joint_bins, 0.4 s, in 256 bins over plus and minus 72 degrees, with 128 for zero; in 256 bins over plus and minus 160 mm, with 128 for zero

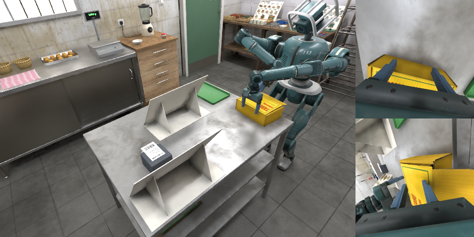R joints 116 16 -116 128 -128 83 32, 442 -42 942, 77 -4 -64, -64 2 -77, 38. L joints 101 -3 -114 42 -64 83 38, 593 16 907, 0 0 -100, -5 -100 0, 90. Torso joints 317. Base. Camera 1543 588 1634, -46 -65 -60, -79 61 -6

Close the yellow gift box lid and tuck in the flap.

135 125 140 129 145 137 130 165 128 128 128 128 128 128 128 208 128 128 128 128
